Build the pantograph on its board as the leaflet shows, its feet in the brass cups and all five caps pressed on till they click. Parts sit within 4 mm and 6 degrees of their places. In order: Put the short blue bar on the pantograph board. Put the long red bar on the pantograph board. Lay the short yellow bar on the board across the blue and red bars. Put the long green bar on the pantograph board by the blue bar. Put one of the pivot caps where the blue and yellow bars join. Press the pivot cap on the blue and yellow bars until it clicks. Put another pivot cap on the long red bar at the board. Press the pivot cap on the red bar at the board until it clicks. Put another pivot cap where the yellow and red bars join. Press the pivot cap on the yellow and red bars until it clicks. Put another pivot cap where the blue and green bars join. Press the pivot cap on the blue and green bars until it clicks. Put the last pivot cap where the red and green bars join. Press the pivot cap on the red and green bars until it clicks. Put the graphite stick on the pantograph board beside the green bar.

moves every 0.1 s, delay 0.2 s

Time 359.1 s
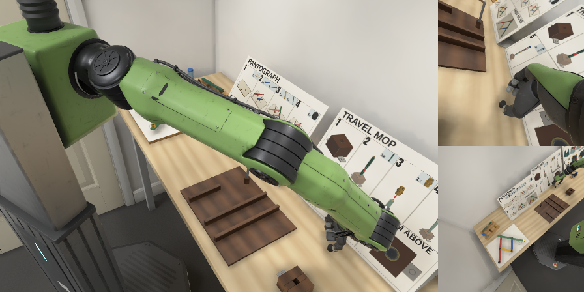C540 R577679368499600501505499600031t515524624i524570625m506570625r490540566e524584343

R501499497
R501499498
hold
hold
hold
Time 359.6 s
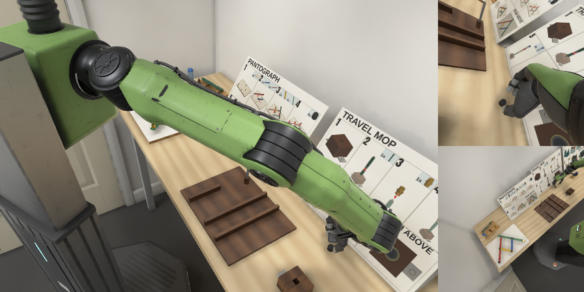C540 R577678367499600501505499600031t515524624i524570625m506570625r490540566e524584343

R499502500
R500509500e500508500
R500516500e500517500
R500519500e500519500
R501514500e500514500
R500506500
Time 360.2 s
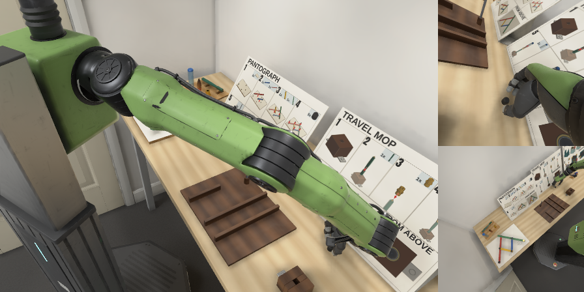C540 R577684367499600501505499600031t515524624i524570625m506570625r490540566e524590343

hold
hold
hold
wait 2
R500501500
hold
